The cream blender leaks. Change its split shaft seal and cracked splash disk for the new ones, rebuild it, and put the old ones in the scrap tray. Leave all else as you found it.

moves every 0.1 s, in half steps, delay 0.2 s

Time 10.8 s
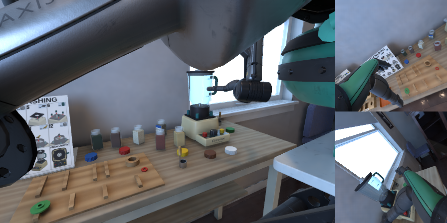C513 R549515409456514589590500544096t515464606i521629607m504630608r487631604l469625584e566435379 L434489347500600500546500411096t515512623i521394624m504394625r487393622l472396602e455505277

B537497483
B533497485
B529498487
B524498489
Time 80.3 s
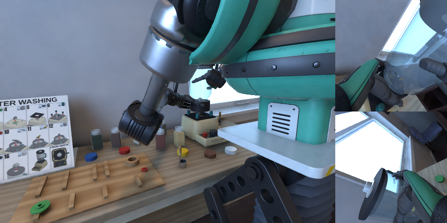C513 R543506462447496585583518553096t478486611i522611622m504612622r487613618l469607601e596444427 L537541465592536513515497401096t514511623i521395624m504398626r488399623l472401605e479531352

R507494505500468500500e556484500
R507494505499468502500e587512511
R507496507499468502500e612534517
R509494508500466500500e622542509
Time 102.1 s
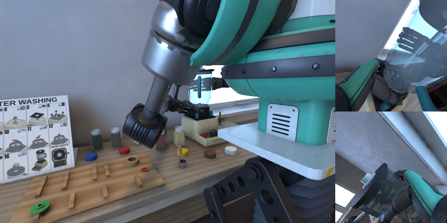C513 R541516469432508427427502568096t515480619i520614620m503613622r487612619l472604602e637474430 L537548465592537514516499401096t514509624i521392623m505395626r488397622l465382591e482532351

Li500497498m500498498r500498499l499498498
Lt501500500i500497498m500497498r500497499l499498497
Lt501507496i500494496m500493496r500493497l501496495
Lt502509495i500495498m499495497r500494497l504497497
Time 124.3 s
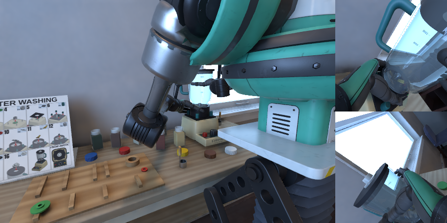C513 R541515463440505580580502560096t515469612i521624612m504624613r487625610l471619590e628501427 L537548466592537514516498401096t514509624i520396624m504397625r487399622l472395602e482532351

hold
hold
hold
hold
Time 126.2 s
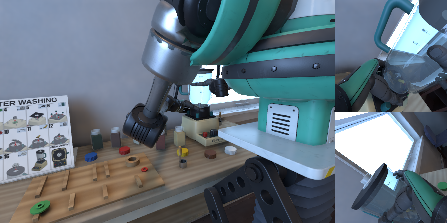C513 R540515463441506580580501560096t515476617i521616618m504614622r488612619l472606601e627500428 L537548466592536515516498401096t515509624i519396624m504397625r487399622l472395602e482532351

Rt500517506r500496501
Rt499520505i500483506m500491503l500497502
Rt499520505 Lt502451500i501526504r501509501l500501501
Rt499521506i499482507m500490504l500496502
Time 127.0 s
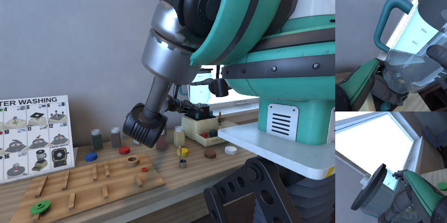C513 R540515463441506580581501559096t515478618i521613621m504613622r488612619l472605602e627500428 L537548466592536514516498401096t515509624i519396624m504397625r487399622l472397603e482532351

R502498501497488501500t500523506i499484505m499493502l500498501
R503498502497480501500
R507498505499474502500
R507498505499468502500
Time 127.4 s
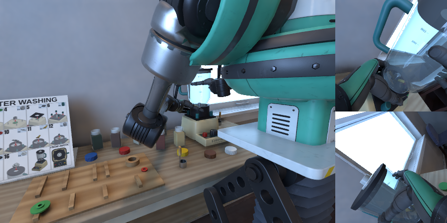C513 R541515464435507576576501565096t515479619i521613621m504613622r488612619l472604602e631498427 L537548466592536515516498401096t515509624i520396624m503397625r487400622l472398604e482532351

R507498505499466502500
R507498505499464502500t498522505r500497501
R505496506499464502500 Lt500451500r501510501l499501501
R505496506499464502500
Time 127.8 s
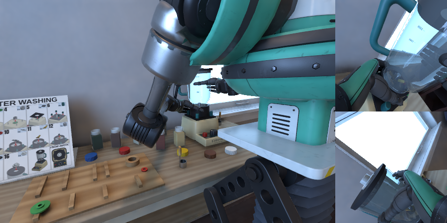C513 R541515465418507557557502582096t515479619i521613621m504613622r488612619l472604603e643493424 L537548466592536515516498401096t515509624i520397624m503397625r487400622l472398604e482532351

R505496506499464502500
R505496506499464502500
R505496506500466500500 Lt499452500l499502501
R505496506500466500500
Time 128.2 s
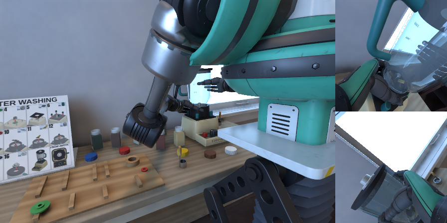C513 R542515465408507538538503593096t515480619i521613621m503613622r488612619l472604603e655487419 L537548466592536515516498401096t515509624i520397625m503397625r487400622l472398604e482532351

R505494506499464502500i500484505m501493501l500499501
R504494508499464502500
R503494507500466500500
R503494507502466501500
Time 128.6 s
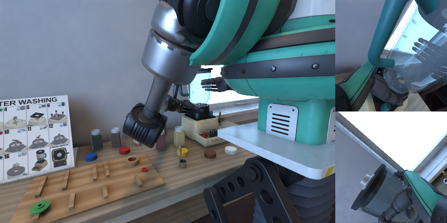C513 R542514466401506514514503599096t514480619i520613621m503613622r487612619l472604603e661484414 L537548466592536515516499401096t515510624i520397625m503398625r487400622l471399604e482532352

R503492507502466501500
R504494508500468500500
R502494508500472500500e497494505
R502496508502474501500e488484514
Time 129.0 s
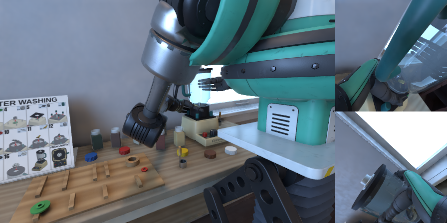C513 R543514468401506488488504599096t513480619i520613621m503613622r487612619l472604603e663484412 L537548466592536515516499401096t515510624i520397625m503398625r487400622l471399604e482532351

R500494507502472501500i501483505r500497501l501498501
R500494510502470501500
R499494509500466500500
R499494509500464500500
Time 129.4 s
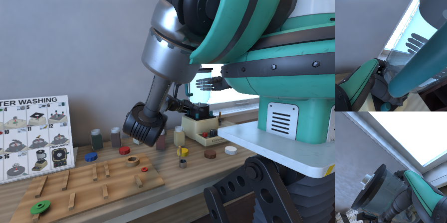C513 R543514469404506472472504596096t514480619i520612621m503613622r487612619l472603603e659480416 L537547466592536515516499401096t515510624i520397625m503398625r487400622l471400604e482531352

R498494506502464501500
R497494505502464501500
R495494507502464501500 Li501525504m501517501l502500500
R495494507502464501500
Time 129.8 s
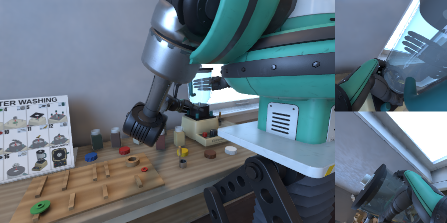C513 R542514470414505449450504586096t514480619i520612621m503613622r487612619l472603603e651475423 L537547466592536515516499401096t515510624i520397625m503398625r487400622l471400605e482532352

R495494507501464503500
R495494507499464502500
R494494505499466502500
R492492504501468503500i502484505r500498500l499498501
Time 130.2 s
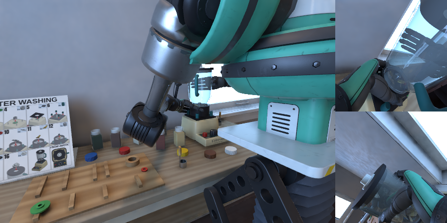C513 R542514471431505427428505569096t514481619i520612621m504613622r487612619l472603603e639474429 L537548466592536515516499401096t514510623i521397625m504398626r487400622l472399604e482532352

R493494503501470503500
R496492502502476501500
R497494501502484501500t501520504r500499500l500499500
R498496499501490503500
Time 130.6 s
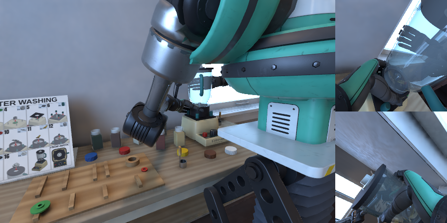C513 R541513472445505417417505555096t513481619i520612621m504613622r487612619l472602603e626477433 L537548466592537514516499401096t514510623i521397625m504398626r487400622l472399604e482532352

Lt501452501r500511502l500499500
Rt500519504m500493501r500500499l499500500
hold
hold
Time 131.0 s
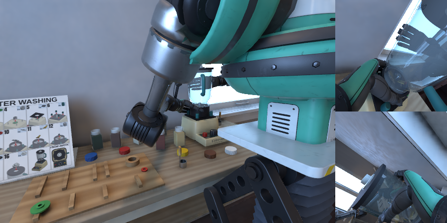C513 R541513472449505414414504551096t514481620i520613620m503613621r487613617l472603602e623478433 L537548466592537514516499401096t514510623i521397625m504398626r487400622l472399604e482532352

Rr500502499l500499501 Lt502452501r501510502
R501498498
Rr501500500l500498501
R501502496
hold
R499502497 Lt503452501i499525504m500517500r500509501
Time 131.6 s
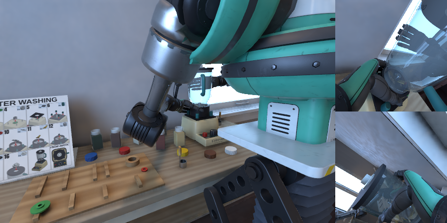C513 R541514472449505414414504551096t514481620i520613620m504613621r487614617l472603603e623478433 L537548466592537514516499401096t514510624i521397625m504398626r487400622l472399604e482532352

R499500497i502483505l500503498
R499502497
hold
hold
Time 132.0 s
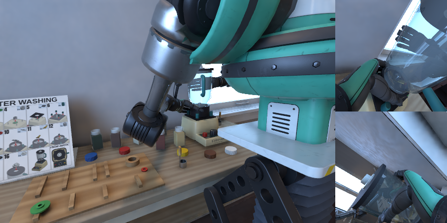C513 R541515471449504414414504551096t514481620i521613620m504613621r488613617l472604602e623479433 L537548466592537514516499401096t514510624i520397625m504398626r487400622l472399604e482532352

hold
Rt499510503i501491503m500496501 Lt504452501r501509501l498500500
Rt500500501i499500500m499500500
Rt500499499i500501499m500501499r500501499l500501499
Rt500500499i500502499m500502499r500502499l500502499
Rt501499498i501503498m500503498r500503498l500503498
Rt500498499i501503498m500503498r500504498l500503498
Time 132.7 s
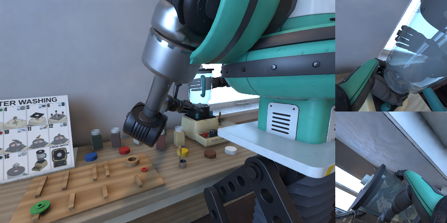C513 R541515471449504414414504551096t514478619i520614620m504614621r488614617l472606600e623479433 L537548466592537514516499401096t514510624i520397625m504398626r487400622l472399604e482532351

Rt505492495i500508494m500508494r500509493l500510492
Rt502489492i500509493m500510493r500510493l499510491
Rt498493494m500507495l499509491
Rt498497497r500502499l499505495
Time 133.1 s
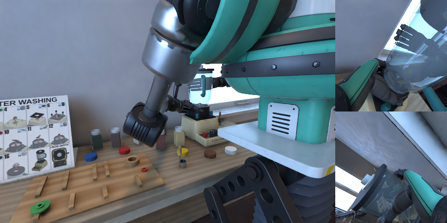C513 R541515471449504414414504551096t517472615i521620615m504620616r488621611l472614595e623479433 L537548466592537514516499401096t514510624i520397625m503398626r487400622l472399604e482532352

Rt499501500l500501499
Rl500500501
R502498497500502500500l500501500
R503500495500506500500t500501501r500501500
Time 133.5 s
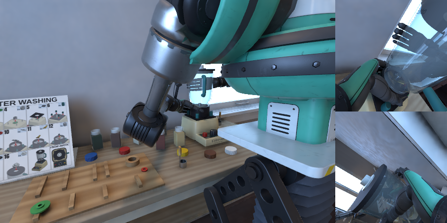C513 R541515471449504414414504551096t515467610i521625611m504625613r488625609l471620589e623479433 L537548466592537514516499401096t514510624i520397625m503398626r487400622l472398604e482532351

R505504493503512502500 Lt505453501l498501500
R507508490505520503500
R508510488506528502500
R508512488504532501500
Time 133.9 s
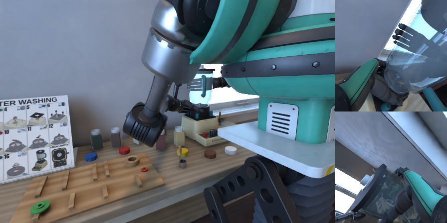C513 R541515471444505417417502556096t515468611i521625611m504625613r488626609l471620589e629478432 L537548466592537514516499401096t514510623i520397625m503398626r487400622l472399604e482532352

R508512488503536499500 Lr502509501l497499499
R506514487503536499500
R505512486502538497500
R503514485502538497500
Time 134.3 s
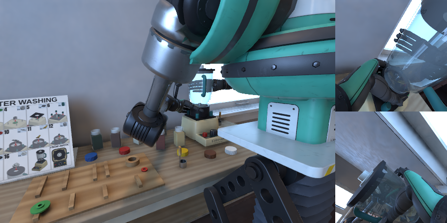C513 R542518470426507433433501574096t515468611i521625611m504625613r488626609l471620589e643477427 L537548466592537514516499401096t515510623i520397625m503398626r487400622l472399604e482532352

R504514483501538498500
R501514484501536498500
R499514487501534498500
R496514488501530498500
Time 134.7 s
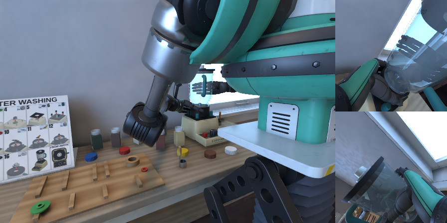C513 R542521468411509454454500589096t515468611i521625611m504625613r488626609l471620589e653480421 L537548466592537514516499401096t515510623i520397625m503398626r487400622l471399604e482532352

R497512491501524498500
R497506491501516498500
R499502494500510500500
hold
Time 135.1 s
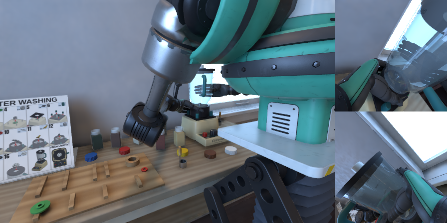C513 R541524467404510472472501596096t515468611i521625611m504625613r488626609l471620589e658486416 L537548466592537514516499401096t515510623i520397625m503398626r487400622l471399604e482532352

hold
hold
hold
hold
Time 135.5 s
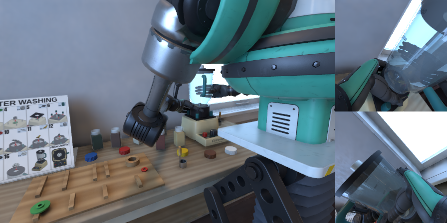C513 R541525466404510475475501597096t515468611i521625611m504625613r488626609l471620589e658487416 L537548466592537514516499401096t515510624i520397625m503398626r487400622l471399604e482532352

R503498495 Lr501509501l499500500
R507498493
R507498493
hold
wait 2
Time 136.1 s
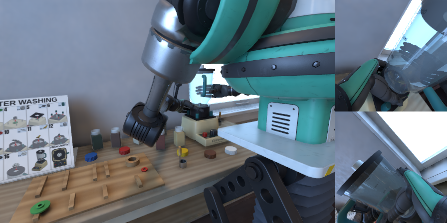C513 R542525466404510475475501597096t515468611i521625611m504625613r488626609l471620589e659487415 L537548466592537514516499401096t515510624i520397625m503398626r487400622l472399604e482532352

Rt500506504i500494504m500494504r500493505l501494506
Rt500510507i500489508m500489508r500488509l501489510
Rt500511507i500488508m500488508r500487509l501488509
Rt500508504i500502498m500488507r500487508l500489508
Rt501504502i499497501m500499499r500498501l500501499
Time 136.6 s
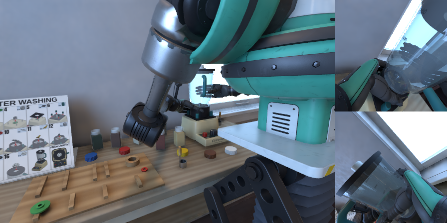C513 R542525466404510475475501597096t515476617i522618617m504617620r488616617l472610599e659487415 L537548466592537514516499401096t514510623i520397625m504398626r487400622l472398604e482532351

R499500494t501514505i499488504m500496499
Rt502529508i499479508m500491500l500503498
Rt503532507i500480506m500488502r500495501l499501499
Rt503533506i499476508m500484504r500491503l499498501
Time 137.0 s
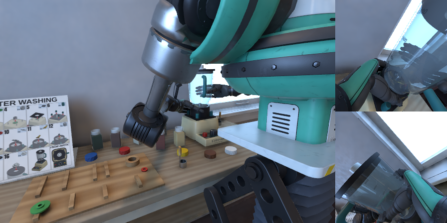C513 R542525466404510475475500597096t515483620i521616618m504615619r488615618l472609599e659487415 L537548466592537514516500401096t514510623i520397625m504398626r487400622l472398604e482532351

Rt502537504i499473508m500482504l500495503
Rt501537504i499473508m500482504l500498502
Rm500483504
Ri499475507m500485503l500499500
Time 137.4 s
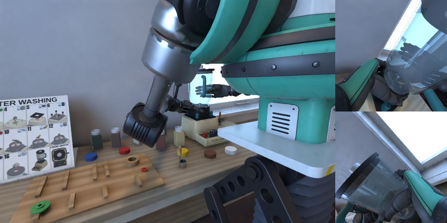C513 R542525466404510475475500597096t515482620i521614619m504613621r488612619l472606601e659487415 L537548466592537514516500401096t514510623i520397625m504398626r487400622l472398604e482532351

Rt502539505l500498501
R499496494 Lt507453501i500524503l498500500
R499494494l500501500
R499490494
R500488493l500498501
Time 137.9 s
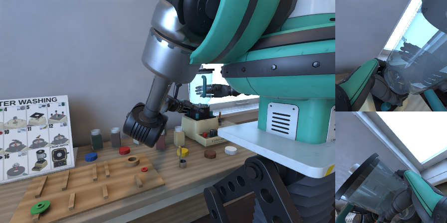C513 R542524466404510475475500597096t514482620i521613620m504613621r488612619l472605601e659487415 L537548466592537514516500401096t515510623i520399625m504399626r487401622l472398604e482532351

R499486494
R499486494
R498484496t505539505r500493502l500499500
R499484497
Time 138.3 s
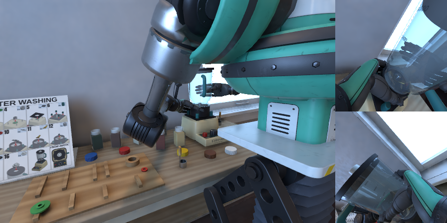C513 R542523466404510475475500597096t513482620i521614620m504613621r487612619l472605602e660487415 L537548466592537514516499401096t517510624i520399625m504399626r487401622l471398604e482532351

Lt502453501i500522504r501509501
hold
hold
R501488496t506538504l500499501 Lt500453501i500524504l501500500
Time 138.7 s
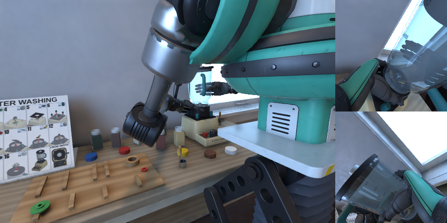C513 R542522466404510475475500597096t513482620i521614620m503613621r487612619l472605601e660486415 L537548466592537514516499401096t517510624i520397625m504399626r487401622l471398604e482532352

R501480496498500499500
R502464497
R509454497t504537504l499498501
R531456490499506502500
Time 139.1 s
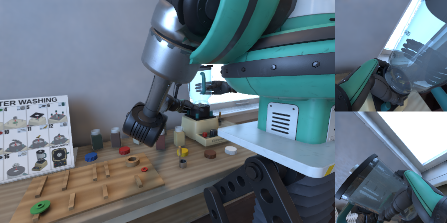C513 R542519466404511475475500597096t516483621i520614619m503613621r487612619l472605602e661485414 L537548466592537514516499401096t517510624i520397625m504399626r487401622l472398603e482532351

R556470483499510502500t501536504r501493502 Lt499453501l499499500
R574486478500514500500
R577494476502514501500t499536504l500499501
R577502476499514502500
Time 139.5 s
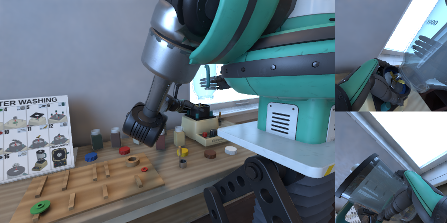C513 R551513464402511481481501598096t517483621i520614619m503613621r487611619l471604602e669481406 L537548466592537514516499401096t515510624i520397625m504399626r487401622l472397603e482532351

R577500476499514502500
R577498476499514502500t499536504l501497502
R579498474502514501500
R579500474502514501500t499535504l501495502e528472434 Lt500454501l500501500
